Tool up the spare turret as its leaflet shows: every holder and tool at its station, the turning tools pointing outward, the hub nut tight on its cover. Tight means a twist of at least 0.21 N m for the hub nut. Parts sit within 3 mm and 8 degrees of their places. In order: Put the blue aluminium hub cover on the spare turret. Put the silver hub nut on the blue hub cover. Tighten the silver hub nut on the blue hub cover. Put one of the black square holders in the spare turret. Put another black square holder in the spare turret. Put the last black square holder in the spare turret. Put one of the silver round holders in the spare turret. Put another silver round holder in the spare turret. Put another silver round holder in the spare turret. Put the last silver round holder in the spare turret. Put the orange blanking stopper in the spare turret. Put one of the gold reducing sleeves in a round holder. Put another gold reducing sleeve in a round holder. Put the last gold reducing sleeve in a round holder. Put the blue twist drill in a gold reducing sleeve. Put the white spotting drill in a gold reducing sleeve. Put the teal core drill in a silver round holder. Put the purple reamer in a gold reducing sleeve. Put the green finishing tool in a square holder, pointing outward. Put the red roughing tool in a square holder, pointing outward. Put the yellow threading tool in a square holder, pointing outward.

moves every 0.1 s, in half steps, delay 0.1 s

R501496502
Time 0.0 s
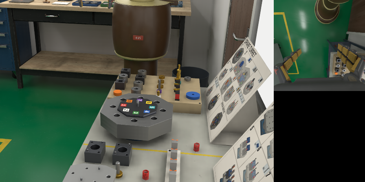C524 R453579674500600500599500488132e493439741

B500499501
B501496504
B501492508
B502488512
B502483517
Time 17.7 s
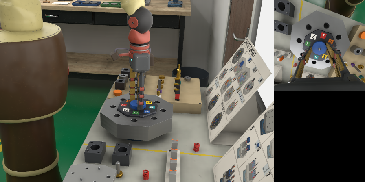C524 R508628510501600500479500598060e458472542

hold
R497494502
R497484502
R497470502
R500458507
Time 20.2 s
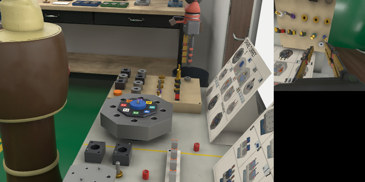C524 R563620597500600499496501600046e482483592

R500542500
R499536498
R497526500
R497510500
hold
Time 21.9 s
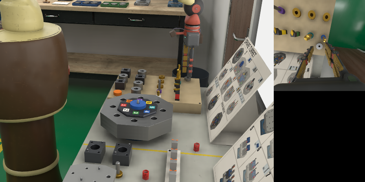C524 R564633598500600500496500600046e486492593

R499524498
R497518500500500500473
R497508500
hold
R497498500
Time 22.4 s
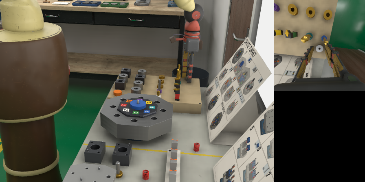C524 R564639598500600500496500600046e488496593

hold
hold
hold
hold
hold
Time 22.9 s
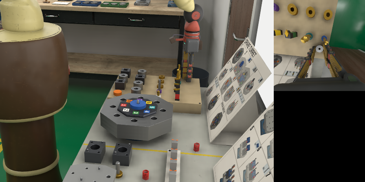C524 R564639598500600500496500600028e488496593

hold
hold
R497494500
hold
hold
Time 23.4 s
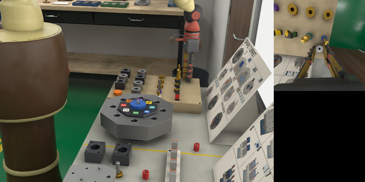C524 R564639598500600500496500600027e488496593

hold
R497480500
R497462500
R498438501
R497426500
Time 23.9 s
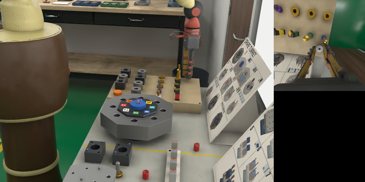C524 R564634598501600500496500600027e487493593

R495422493500496500500
R487432485500490500500
R476454466500476500500
R461474444501460502500
R445490419501442502500
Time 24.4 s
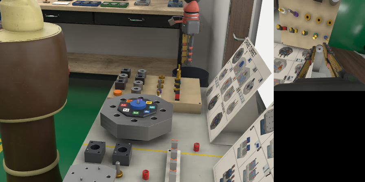C524 R561618593501600500483500599027e480481590

R437494400500428500500
R427498390498422501500
R426496388498420501500
R426496388498418501500
R426498388497418500500
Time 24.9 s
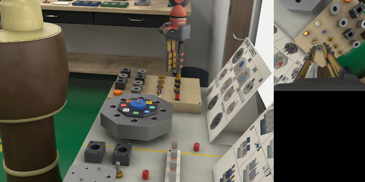C524 R543618566501600501425500566027e472472576

R426498388497418500500
R427496390497418500500
R425496389498418501500
R425498389498418501500
R429498391497420500500
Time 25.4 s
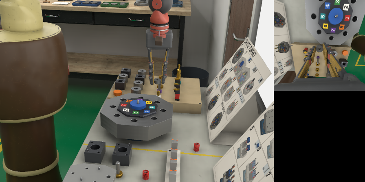C524 R524618535501600501400501496027e462467560

R432496396497424500500
R441496412497436502500
R455498432497450502500
R472502461497468500500
R486504480497482500500
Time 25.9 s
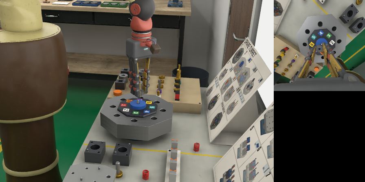C524 R509618512501600501419501442027e454466546

R494506495
R497504500
R498502501
hold
hold
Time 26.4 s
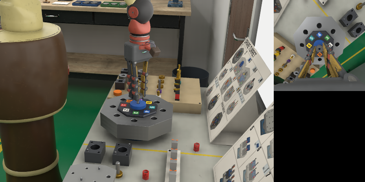C524 R508620510501600500422500438027e454467544

hold
hold
hold
R498496504
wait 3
R497500502
R497504502
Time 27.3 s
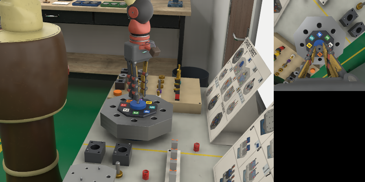C524 R508620510501600500422501438027e454467544

R497512502
R498516501
R498512501
R498504501
hold
